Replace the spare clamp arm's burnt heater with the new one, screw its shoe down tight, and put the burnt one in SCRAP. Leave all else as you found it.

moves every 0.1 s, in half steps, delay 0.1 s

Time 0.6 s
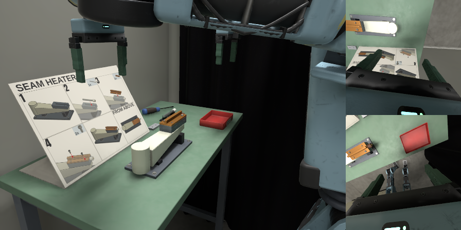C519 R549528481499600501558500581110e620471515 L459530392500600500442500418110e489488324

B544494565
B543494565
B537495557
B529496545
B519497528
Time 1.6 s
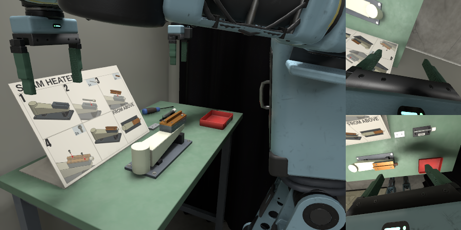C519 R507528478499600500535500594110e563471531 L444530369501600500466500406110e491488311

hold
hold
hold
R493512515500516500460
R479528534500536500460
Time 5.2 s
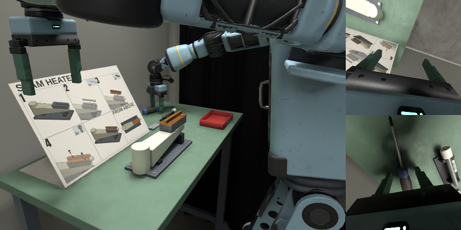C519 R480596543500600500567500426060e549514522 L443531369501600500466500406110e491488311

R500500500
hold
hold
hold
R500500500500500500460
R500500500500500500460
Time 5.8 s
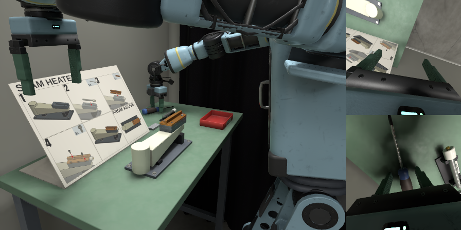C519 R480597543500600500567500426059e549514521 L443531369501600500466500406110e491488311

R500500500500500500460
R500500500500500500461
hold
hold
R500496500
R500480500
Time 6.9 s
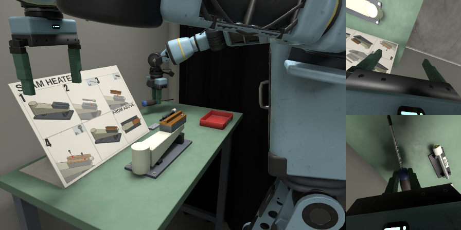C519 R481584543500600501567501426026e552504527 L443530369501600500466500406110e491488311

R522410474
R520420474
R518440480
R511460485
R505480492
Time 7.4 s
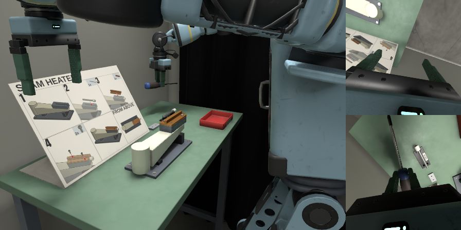C519 R486562536500600501567501426026e561489534 L443531369501600500466500406110e491488311

hold
hold
B499500500
B490501500
B476504499
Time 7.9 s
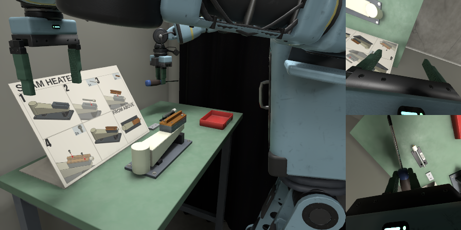C519 R487560535500600500567500426026e562488534 L443531369501600500466500406110e491489311

B461506498
B452507498
B450508499
B458507499
B471504499
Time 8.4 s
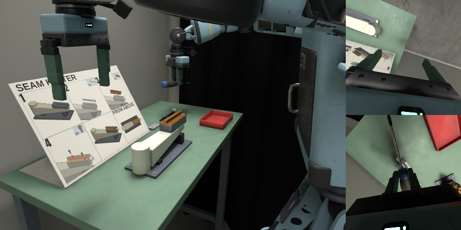C519 R508559524499600500567501425026e580488525 L464530358501600500465500406110e508488301

B489501500
hold
hold
hold
hold
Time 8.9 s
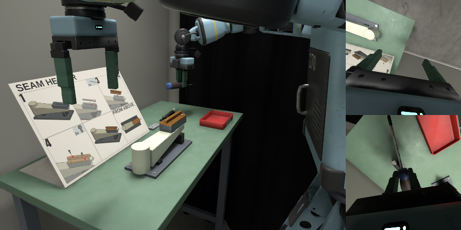C519 R511561523500600500567500425026e587488521 L467531357501600500465500406110e515489298

hold
hold
hold
hold
hold
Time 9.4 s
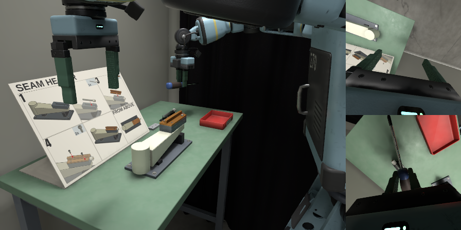C519 R511560523500600500567500425026e587488521 L467531357501600500465500406110e515489298

R502490474492492501500 L514494519504496498460
R503484446482484504500 L526488543508492497460
R504474416469478505500 L542482570515486493460
R506468394461470506500 L552478587519482492473
R507462380457466508500 L559474598519482490500
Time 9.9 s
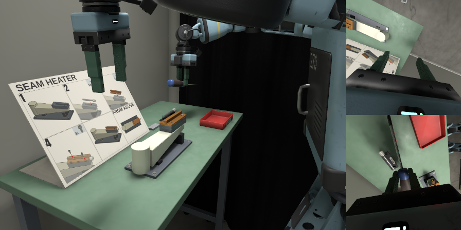C519 R512556509498599484576491436026e589488522 L474528368504600508473509404066e514488300

R508460372453464508500 L563472604521480490500
R508458374453464508500e492514495 L561472604521480490500e489490531
R510458372453464508500e485516493 L561470604523480490500
R510454372453464508500e479522488 L563468604523480490500
R510456374455464508500e474528482 L563472602523480490500
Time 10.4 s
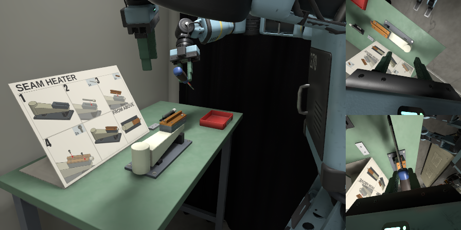C519 R514545475502583445594479472026e588492522 L491520396510595528493529405060e511487309

R509454382457466508500e470528477 L559468602523480490500
R510460390459468508500e468530475 L559470602521480490500
R510472417467476505500e472526477 L557474598521480490500
R505478446478484504500 L552472589521482492500
R502486474488492501500 L540478570514486495500
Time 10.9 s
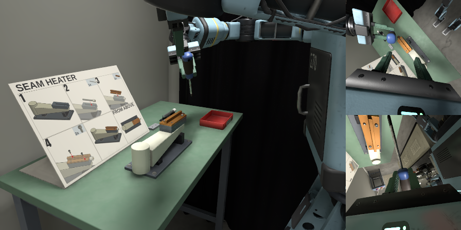C519 R516535447516561422598482506026e580499516 L508512423511587548514546412060e508485321

R503498490496498500500 L526486547510490497500
L512492523
R500500500
L500500500
hold
hold
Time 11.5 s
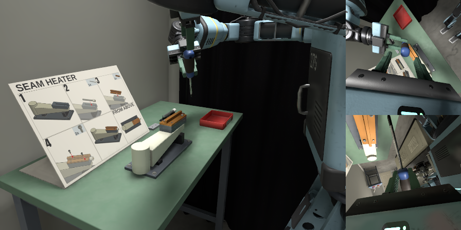C519 R516534445518558421598482509026e579500515 L513509431510584554520551417060e507483328

L503522508501494494500
L504542518501486490500
L506554527501486492500
L505552529501488494500
L507552529
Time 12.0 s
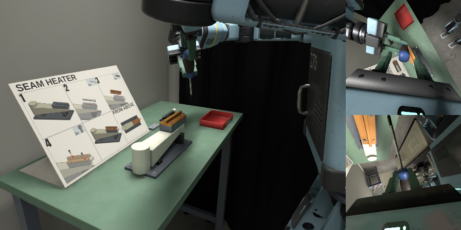C519 R516534445518558421598482509026e579500515 L514518436510583555530550419060e507487329

L505546529
L503542528
L504536524e498508520
L503520512e499500512
Le500500504
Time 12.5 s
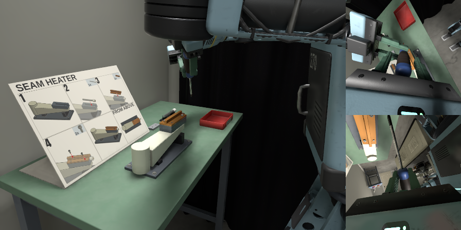C519 R516534445518558421598482509026e579500515 L516530443510583555532549419060e506492336

L500498500
hold
L500500500500500500460
L500500500500500500460
L500500500500500500460
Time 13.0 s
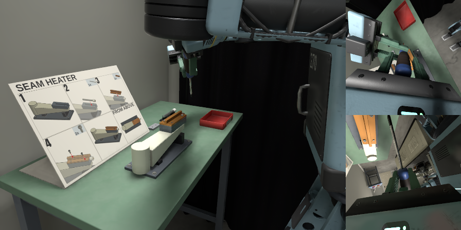C519 R516534445517558421598482509026e579500515 L516530443510583555532550419051e506492336

L500500500500500500464
hold
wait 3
R500500500500500500526
hold
hold
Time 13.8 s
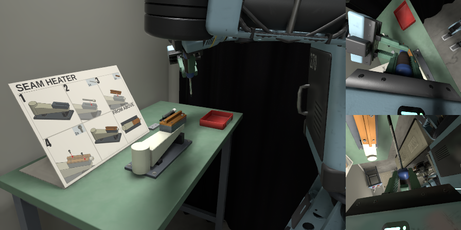C519 R516534445517558421598482509034e579500515 L515530443510583555532550419029e506492336

hold
R497492510
R493480528
R487468551502500500500
R483464573506502501500
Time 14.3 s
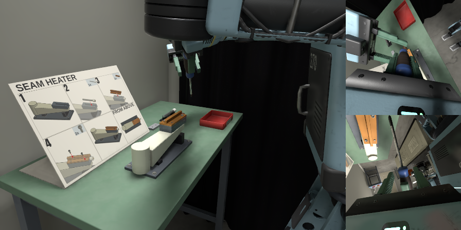C519 R515532448517558421598482509052e579499516 L515530443510583555532549419029e506492336

R482484589514506501500 L496498504496508504500
R483518599528512501500 L487498509487522509500
R484548605540518500500e515476511 L478496516478540516500
R484562611546520500500e515476509 L468494521472558524500
R486568611548522500500e511482507 L462492525465568527500
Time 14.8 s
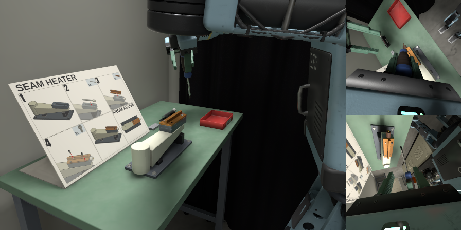C519 R511532472511573432598482496052e582494518 L513529445512588545515544411029e507490343

R486570611548522498500e509488507 L457490528461574529500
R486566611548522500500 L457488528463574529500
R486568613550522501500 L457490526465570529500
R486560609548520500500 L466496519474554524500
R489558601546518500500 L481514510485530515500
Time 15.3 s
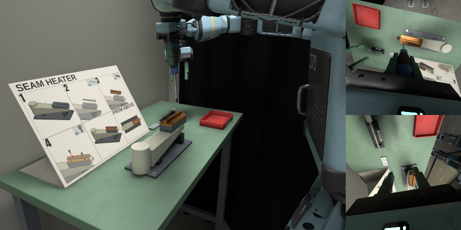C519 R508551503502595469594488469052e584491519 L502527452506600507447510416029e517482373

R490550583538516501500 L490522501
R490536563530512501500 L494512499498502502500
R495520538518508500500
R499510516
R500504504502500500500
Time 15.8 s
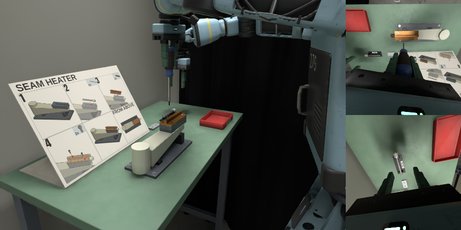C519 R506562523500600499589499455052e581493518 L499530453500600500435500424029e521482380

R500500498
hold
hold
hold
L518506496
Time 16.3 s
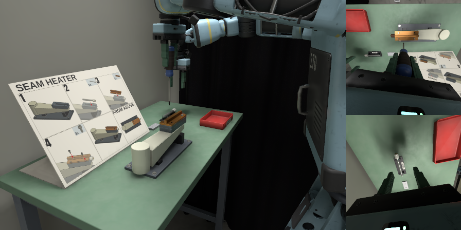C519 R506562523500600500589500455052e581493518 L499530453500600500435500424029e521482380

L537512491
L545516490
L545518490
L531524495
L512526499
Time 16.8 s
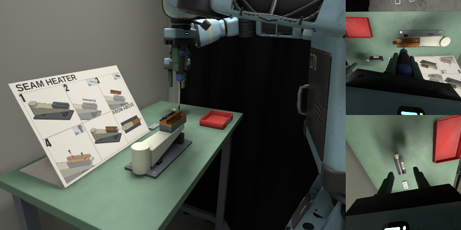C519 R506562523500600500589500455052e581493518 L509534451500600500435500424029e518483375

L504518500
L500506500
R500500500
hold
hold
L500504500
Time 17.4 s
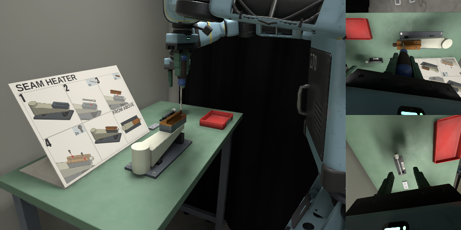C519 R506562523500600500589500455052e581493518 L510537451500600500435500424029e517485374

L500508500
L500512500
L500512500
L500510500
L500510500
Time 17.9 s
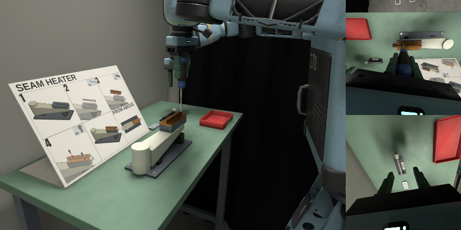C519 R506562523500600500589500455052e581493518 L510539451500600500435500424029e517486374

L500512500
L500500500
hold
hold
hold
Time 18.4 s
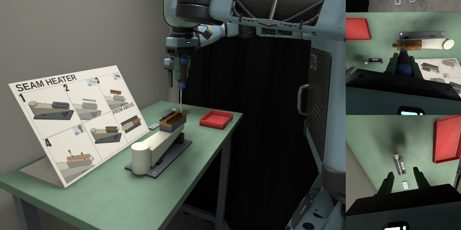C519 R506562523500600500589500455052e581493518 L510540451500600500435500424029e517486374

hold
hold
L500490500
L500484502
L505488512
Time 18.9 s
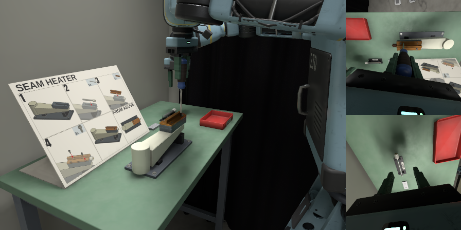C519 R506562523500600500589500455052e581493518 L510539451500600500435500424029e517486374

L508498521
L507502517
L501506506502500502500
L500510500
L498512498
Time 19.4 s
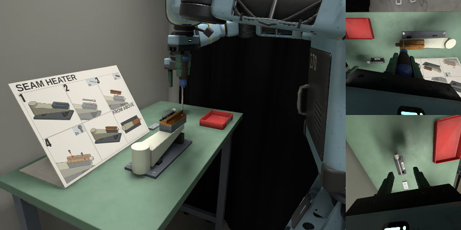C519 R506562523500600500589500455052e581493518 L511538454500600500435500424029e518486377

L500510500
hold
hold
hold
L498508500500454500500
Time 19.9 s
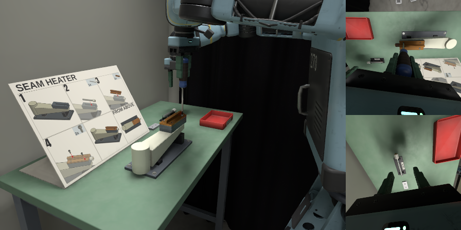C519 R506562523500600500589500455052e581493517 L511539454500600500435500424029e518486377

L500508500502408500500
L500508500502392500500
L500508500502388498500
L500508500502388498500
L500508502502394498500
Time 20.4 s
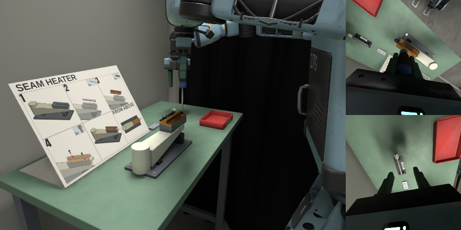C519 R506562523500600500589500455052e581493518 L511539454500600500504500400029e518485377

L502508502502434500500
L502508502502476500500
hold
hold
hold
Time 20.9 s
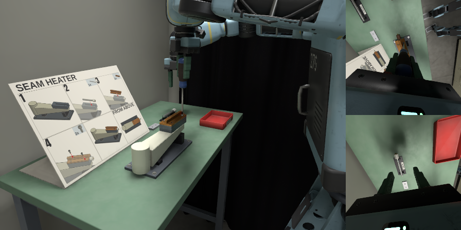C519 R506562523500600500589500455052e581493518 L511539453500600500552500415029e518485377

L500508500502458500500
L500508496502414498500
L502508496502398498500
L502508498502398500500
L502508500502398500500e502490500
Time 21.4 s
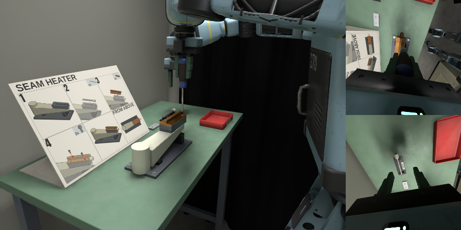C519 R506562523500600500589500455052e581493518 L511539453500600500591501459029e518484376

L502508500502398498500e502488500
L502508500502398498500
L502508502500398498500
L502508502500398498500
L502508502502398500500
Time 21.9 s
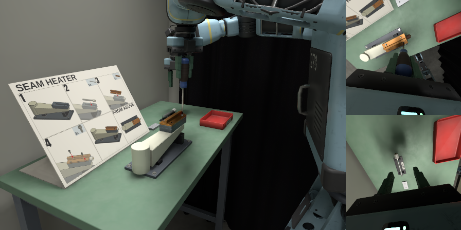C519 R506562523500600500589500455052e581493517 L512539453500600500586500551029e519481376

L502508502502396500500
L500508502502396498500
L500508502502398498500
L500508504500398500500
L500508504500396500500
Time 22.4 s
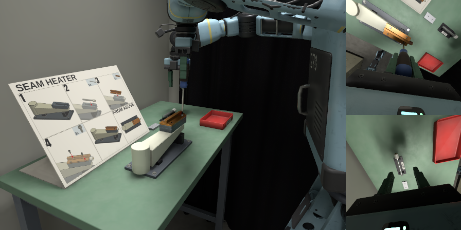C519 R506562523500600500589500455052e581493517 L512539453500600501508499600029e519478376

L500508502502396500500
L498508502502398500500
L498506502502404500500
L498500502500440500500
L500492500500486500500
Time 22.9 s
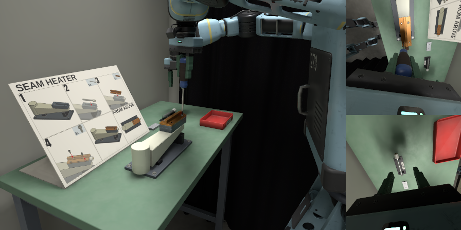C519 R506562523500600500589500455052e581493517 L512539454500600501427500568029e521476377

L500488500500542500500
L500490498500588500500
L500498498498608500500
L500500498498612502500
L500502498500612502500
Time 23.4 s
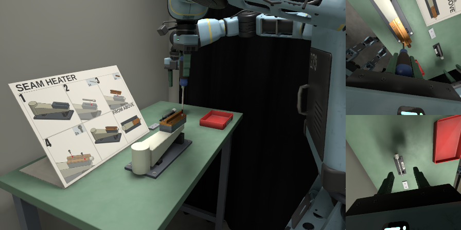C519 R506562523500600500589500455052e581493518 L512537454500600500480500598029e520477377

L500502498500610500500
L500500498498612500500e498506500
L500498498498612500500
L500500498498612500500
L498502498500612500500
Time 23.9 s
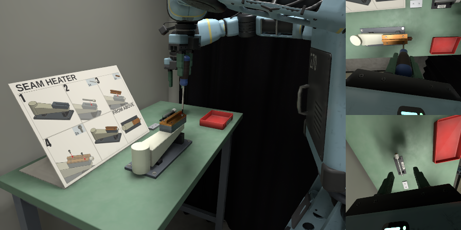C519 R506562523500600500589500455052e581493518 L512537453500600500574500567029e519479376

L496502500500612500500
L498500500500612502500
L498500500498612502500
L498500500498614500500
L498502502498612500500
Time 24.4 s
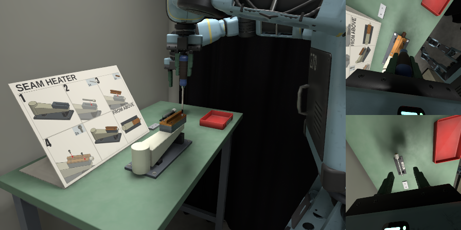C519 R506562523500600500589500455052e581493518 L511537453500600500595500468029e518482376

L498500502500612500500
L498500502498612500500
L498500502498612502500
L502500502500612500500
L502500502500612500500
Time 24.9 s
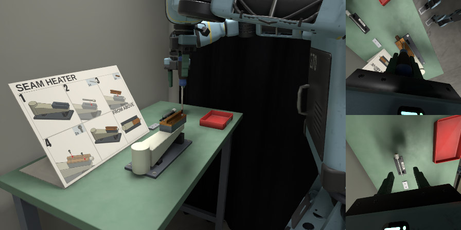C519 R506562523500600500589500455052e581493518 L511538453500600500519500402029e518485377

L500500502498614502500
L500500502498606502500
L500502502498574500500
L500506500500536500500
L500512500500514500500
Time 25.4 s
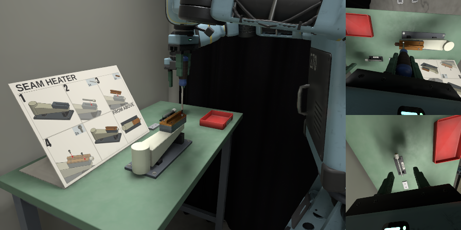C519 R506562523500600500589500455052e581493518 L511538454500600500438500421029e518486377

L500514500
L500510500
hold
hold
L500506498500452500500
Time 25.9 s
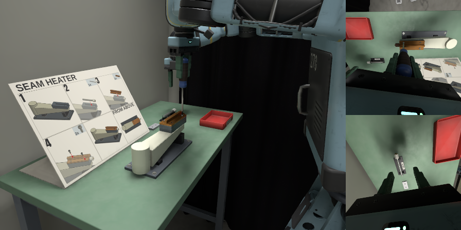C519 R506562523500600500589500455052e581493517 L511539454500600501435500424029e518487377

L498506498500404500500
L498506498500386498500
L500508498500384498500e500492498
L502508496500386500500
L502508496500384500500
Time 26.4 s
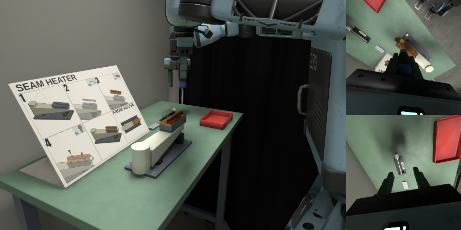C519 R506562523500600500589500455052e581493517 L511539453500600500517500401029e518486377

L502508498500384498500
L500508498502384498500
L502508498502384498500
L502508500502384498500
L502508500500384498500
